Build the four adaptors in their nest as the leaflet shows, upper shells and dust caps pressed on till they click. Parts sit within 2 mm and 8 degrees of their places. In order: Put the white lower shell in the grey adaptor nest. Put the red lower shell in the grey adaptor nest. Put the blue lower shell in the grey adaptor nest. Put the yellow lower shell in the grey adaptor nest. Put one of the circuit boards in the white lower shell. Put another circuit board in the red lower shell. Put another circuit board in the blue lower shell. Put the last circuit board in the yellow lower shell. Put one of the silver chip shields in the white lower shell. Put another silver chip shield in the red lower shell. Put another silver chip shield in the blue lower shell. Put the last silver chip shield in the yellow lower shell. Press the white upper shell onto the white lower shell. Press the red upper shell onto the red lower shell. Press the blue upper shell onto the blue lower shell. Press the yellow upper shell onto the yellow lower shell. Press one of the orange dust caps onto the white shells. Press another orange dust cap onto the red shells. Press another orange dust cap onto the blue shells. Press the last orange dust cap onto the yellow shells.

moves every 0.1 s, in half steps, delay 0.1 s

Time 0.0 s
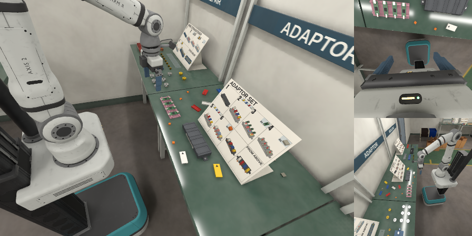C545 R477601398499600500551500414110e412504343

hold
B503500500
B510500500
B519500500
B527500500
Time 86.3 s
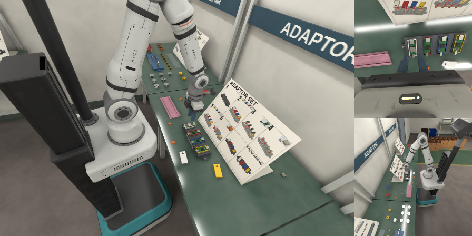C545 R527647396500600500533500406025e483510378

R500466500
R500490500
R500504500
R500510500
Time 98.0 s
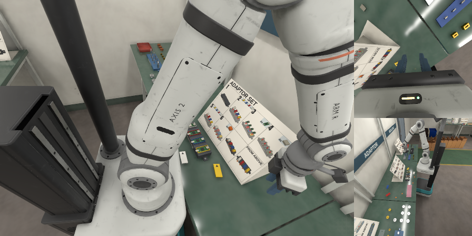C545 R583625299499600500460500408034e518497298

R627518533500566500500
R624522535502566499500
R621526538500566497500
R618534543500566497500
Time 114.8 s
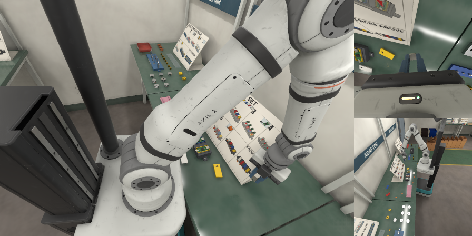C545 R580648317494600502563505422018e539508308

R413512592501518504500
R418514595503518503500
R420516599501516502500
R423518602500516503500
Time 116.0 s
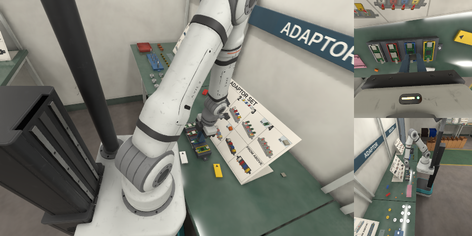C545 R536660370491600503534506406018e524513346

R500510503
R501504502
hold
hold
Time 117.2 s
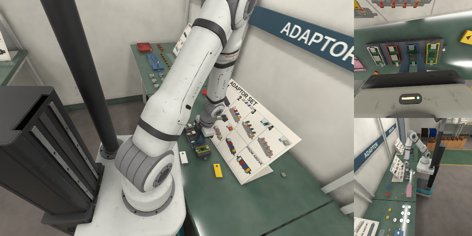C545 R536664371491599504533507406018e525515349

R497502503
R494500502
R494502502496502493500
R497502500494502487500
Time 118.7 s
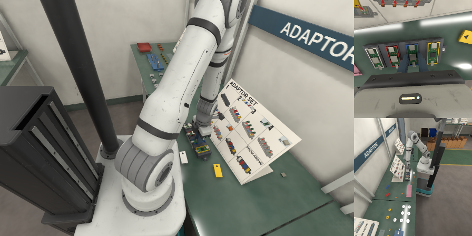C545 R536664371500600500533500405025e522515352

R525462461500498500500
R547462431500498500500
R563468407500498500500
R570476396500498500500
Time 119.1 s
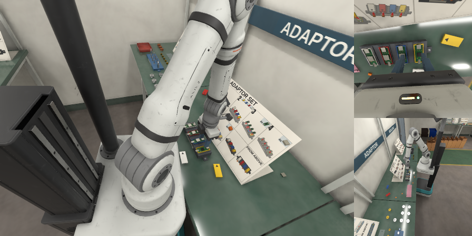C545 R543656361499600500534501406049e522510342

R571480391499496498500
R574482391499496498500
R575484392497496500500
R579488394497496500500
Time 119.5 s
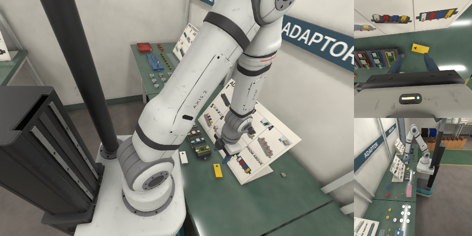C545 R557652338500600501536501407059e529506325

R583490396497496500500
R586490399499494498500
R593492408499494498500
R601496418
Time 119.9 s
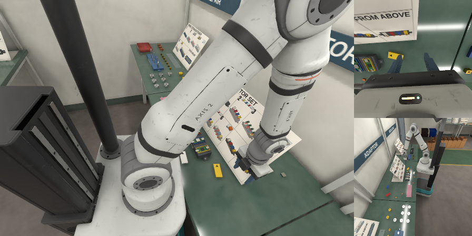C545 R575650317499600501539501408059e536506310

R613502433497496500500
R622508450
R627516479500496500500
R627522507
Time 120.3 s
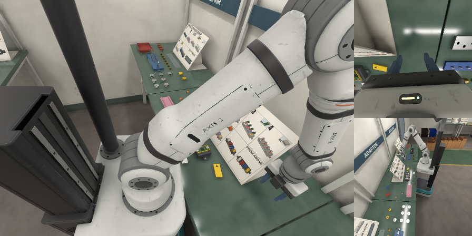C545 R598651304499600500541500409059e546512302

R620530536
R608534559
R594538578499500498500
R584540587499502498500
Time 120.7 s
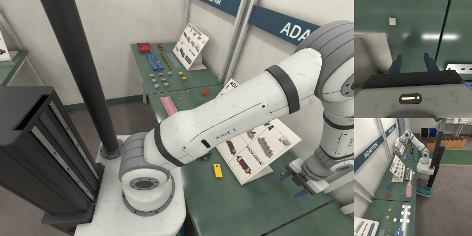C545 R622657312499600500542501409059e560526305

R564544585
R544546570
R524542545
R511534522
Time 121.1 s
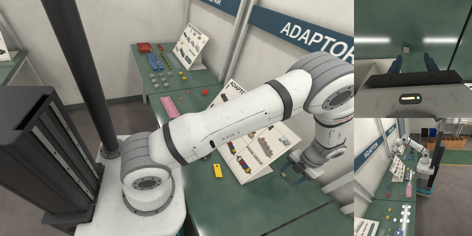C545 R635666327499600499542500409059e569540314

R504520507
R501510502
R500504500
hold
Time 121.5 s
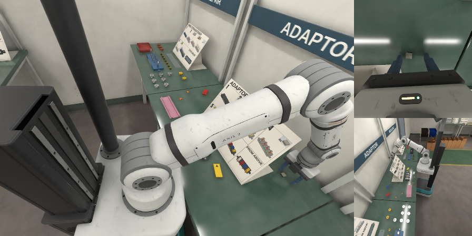C545 R636670329499600500542500409059e571545316

hold
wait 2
R497504500
R496508498500502500495
R499510498
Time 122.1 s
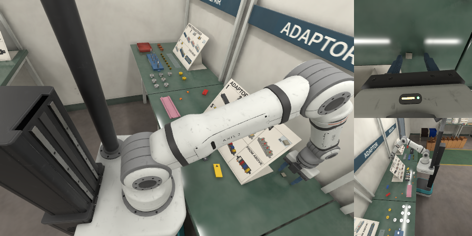C545 R635671329499600500541500409059e572545316

R500506500
R500504500
R500500500500500500496
hold
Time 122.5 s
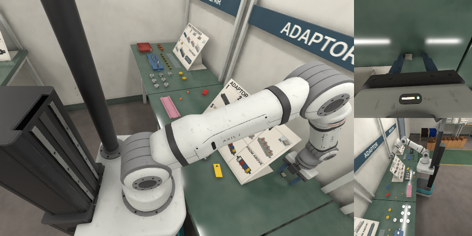C545 R635672329499600500541500409050e572546316

hold
R500500500500500500460
R500500500500500500460
R500500500500500500460
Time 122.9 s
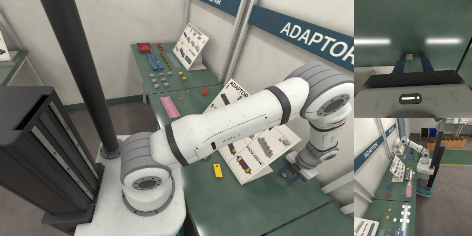C545 R635672329499600500541500409037e572546316

hold
hold
hold
hold
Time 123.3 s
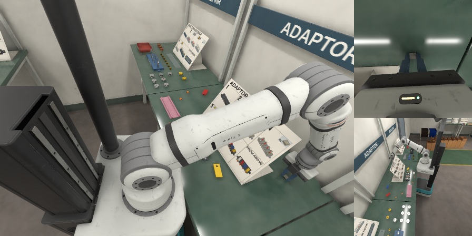C545 R635672329499600500541500409018e572546316

hold
R497484497
R492466491
R471450467
R448446442501500502500
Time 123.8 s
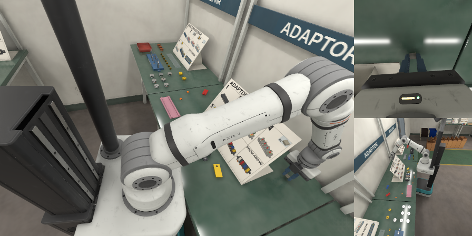C545 R633666326499600500541500409018e569540314

R430446423503500503500
R416452416501500504500
R404460423
R394466437501502504500
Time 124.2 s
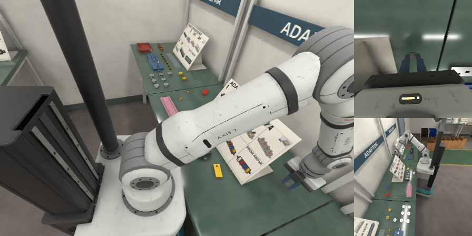C545 R619657312498600501541502409018e562528307

R383472458
R377480482499502506500
R376486513
R380492539501502504500
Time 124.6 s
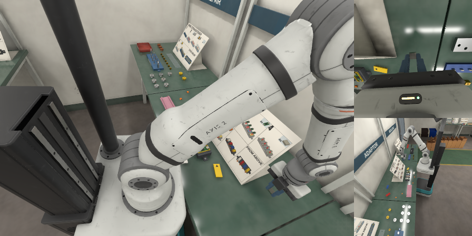C545 R594652305496600502539503408018e549515301

R388498563
R396502578501502504500
R406506590501504504500
R411510596503504503500
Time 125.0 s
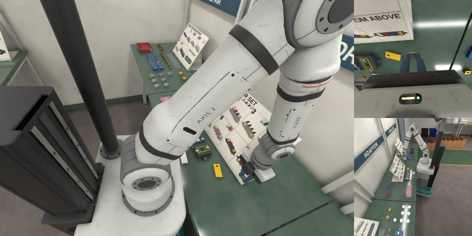C545 R571651319494600502538504408018e539508308

R415512598503504503500
R417512601503504503500
R420514604503504503500
R423516602503504503500
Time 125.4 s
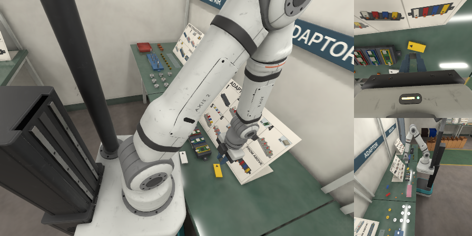C545 R553654339493600503535505406018e533507322

R436522589503502503500
R449526570503502503500
R470528545503502503500
R485526523
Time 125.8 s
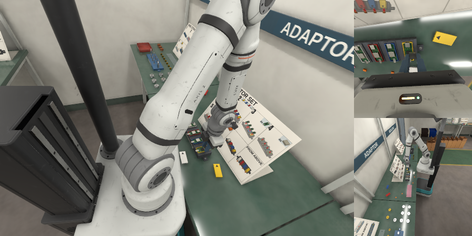C545 R541659356491600503533506406018e528510337

R498518510
R501510504
R500504500
hold
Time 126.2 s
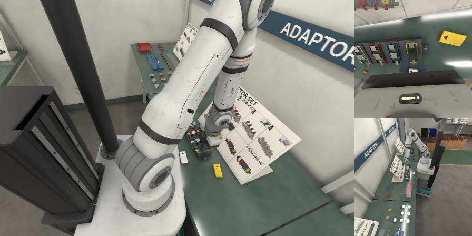C545 R540662358491599504533507406018e530513341

R500500500
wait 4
R500504500
R499508498
R499508498
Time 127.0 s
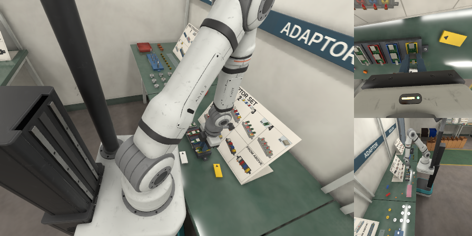C545 R540663357491599504533507406018e530513341

R500506500
R497502503
R494500505
R493500504496500493500
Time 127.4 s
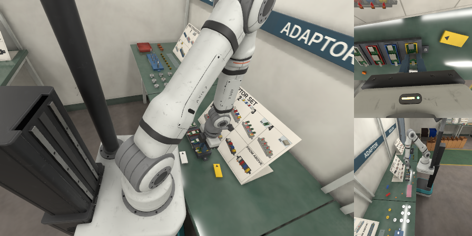C545 R540664357491599504533507406018e531514342

R497502500493500485500
R500502500494500487500
R503500500496500493514
R504500499497500497507
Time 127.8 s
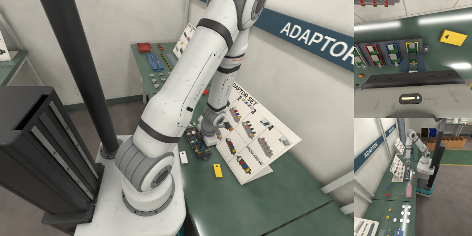C545 R539664358498600501533501406018e528514345

hold
hold
hold
hold
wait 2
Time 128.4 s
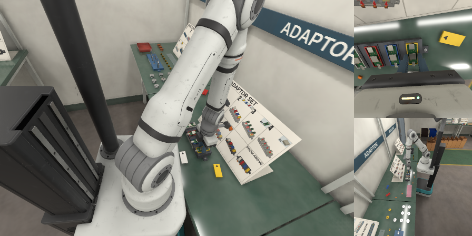C545 R539664358499600500533500406025e527514345

R500486500
R500470500
R499444498
R499424498
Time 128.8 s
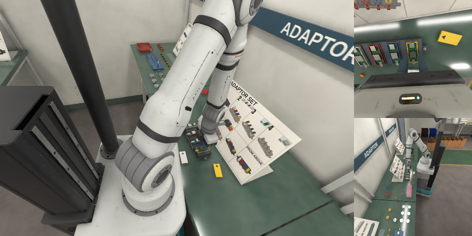C545 R539660358499600500533500406025e525512343

R499418498
R500426500
R500446500
R498466501
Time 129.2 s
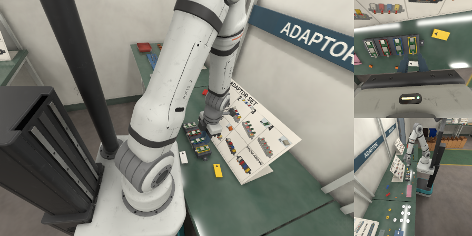C545 R539644358500600500533500406025e514501331

R500488500
R501504502
R501510502
R500508500
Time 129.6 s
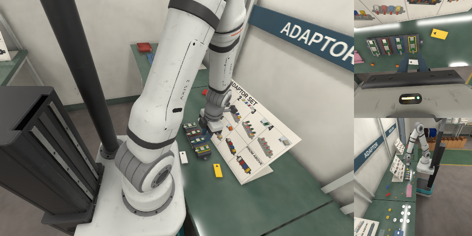C545 R539642358499600500533500406025e511499328

hold
hold
hold
B498500500
B492500500
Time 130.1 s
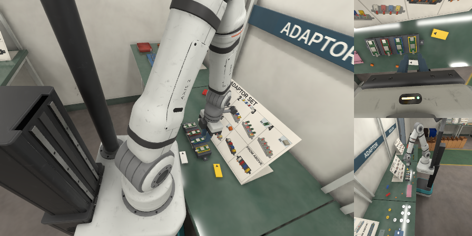C545 R539643358499600500533500406025e512500329

B483500500
B474500500
B466500500
B458500500
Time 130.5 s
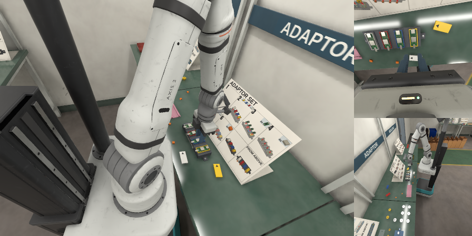C545 R531643357499600500533500406025e505500328

B452500499
B448500499
B446500499
B445500499
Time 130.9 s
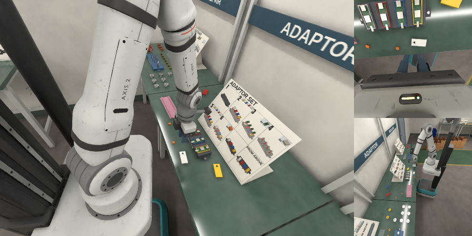C545 R510643355499600500533500406025e486500326

B446500499
B449500499
B453500499
B459500499
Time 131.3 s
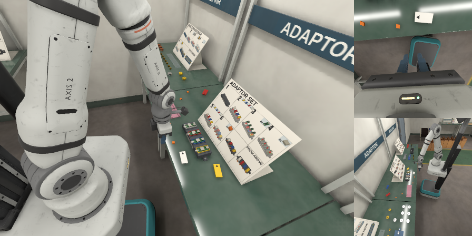C545 R488643352500600500533500406025e464500324

B467500499
B475500499
B484500499
hold
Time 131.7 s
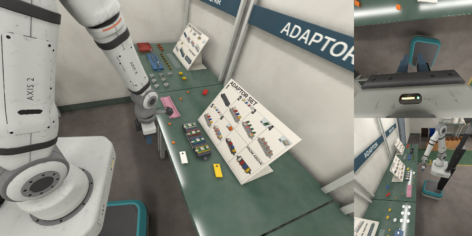C545 R476643351500600500533500406025e450500322

B499500503
B500500509
B500500519
B501500531
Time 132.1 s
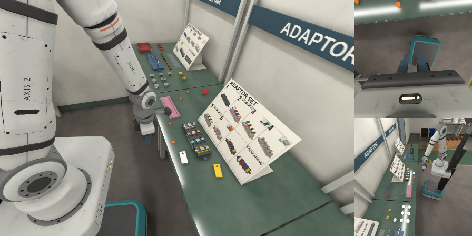C545 R475643351499600500534500406025e448500322

R498500501 B501501541
B501501549
R498500501 B501501558
B501501568
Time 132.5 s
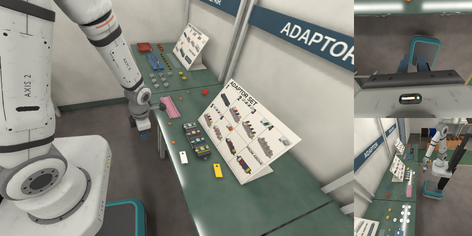C545 R469643356499600500541500409025e445500325

B501501575
B502501584
B502502593
R500500503 B502503599
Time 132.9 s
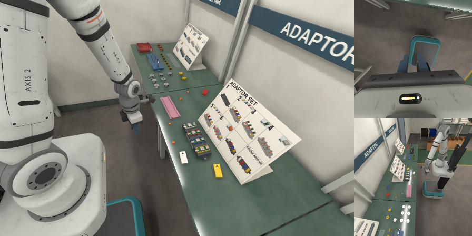C545 R458643365500600500554500416025e440500330

B501502606
B502504610
B502507611
B500505611
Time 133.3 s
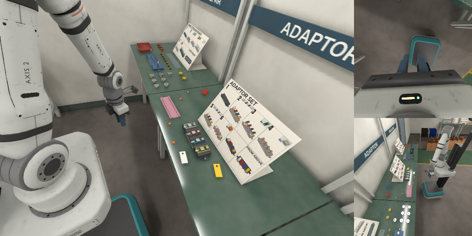C545 R440643375500600500572500431025e431500336

B498504613
R496496493 B500509610
B500509610
B498505611
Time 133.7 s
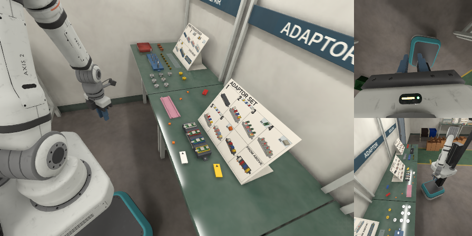C545 R418643382500600499587500451025e419500341

B501510611
B503513603
B501508594
B502508600
